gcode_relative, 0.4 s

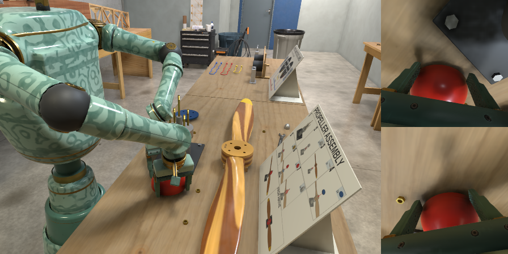R 468 -108 883, -11 17 -98, -84 -54 0, 85. L 415 -24 885, 11 -17 -98, 84 54 0, 85. Base. Camera 683 -746 1433, -22 87 -44, 97 24 0

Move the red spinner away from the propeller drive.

T1 G91 G1 X-57.2 Y-4.8 Z15.8 A0.1 B0.2 C-0.1 S85.0
T2 G91 G1 X-56.5 Y-4.3 Z13.6 A-0.1 B-0.1 C0.1 S85.0
